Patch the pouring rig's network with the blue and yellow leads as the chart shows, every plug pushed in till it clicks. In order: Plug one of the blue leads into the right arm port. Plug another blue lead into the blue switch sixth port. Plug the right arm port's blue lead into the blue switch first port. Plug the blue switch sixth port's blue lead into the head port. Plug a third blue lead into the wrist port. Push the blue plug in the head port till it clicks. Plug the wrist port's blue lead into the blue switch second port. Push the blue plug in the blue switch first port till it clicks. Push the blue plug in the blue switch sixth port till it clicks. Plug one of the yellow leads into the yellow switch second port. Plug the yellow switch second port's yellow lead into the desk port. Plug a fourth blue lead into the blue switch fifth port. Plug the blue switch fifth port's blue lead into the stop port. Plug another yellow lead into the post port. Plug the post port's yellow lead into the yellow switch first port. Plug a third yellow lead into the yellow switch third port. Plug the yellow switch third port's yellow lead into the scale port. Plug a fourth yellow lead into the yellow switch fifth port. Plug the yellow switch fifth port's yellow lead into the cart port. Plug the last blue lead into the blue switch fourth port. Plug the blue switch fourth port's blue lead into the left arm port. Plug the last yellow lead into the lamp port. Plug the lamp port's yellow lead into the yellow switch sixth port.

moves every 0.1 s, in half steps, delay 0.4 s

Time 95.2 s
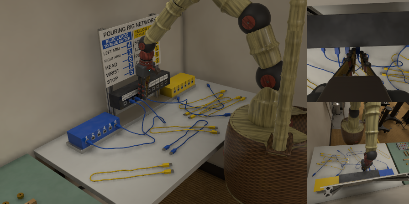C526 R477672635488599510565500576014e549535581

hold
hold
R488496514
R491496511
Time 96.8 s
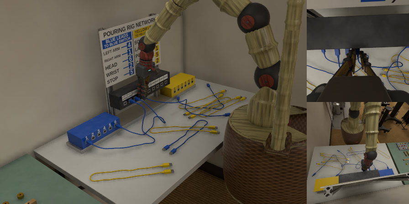C526 R477672635487598511565500576014e550534580

R510496493
R512496492
R512496492
R512496492
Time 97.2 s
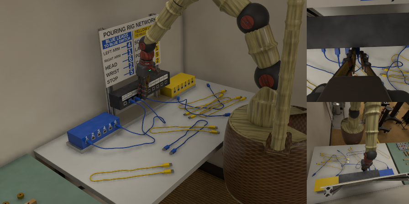C526 R477672635487598511565500576014e550534580

hold
hold
hold
hold
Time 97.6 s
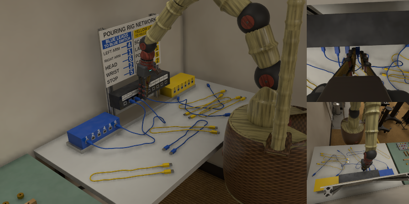C526 R478672634487599511565500576014e551533580

R500496503
R498496504
R496496507501500501500
R491496508
R490496510
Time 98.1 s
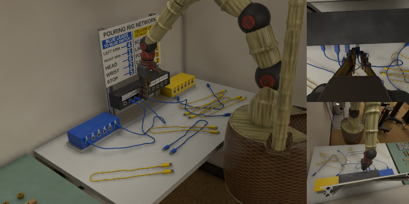C526 R479672633487599511565500576014e551533580

R490496510
R487498512503500503500
R486498514
R487498512
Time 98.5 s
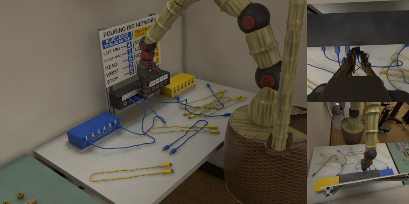C526 R478672634487599511565500576014e550534580

R488498511
hold
hold
R491498508
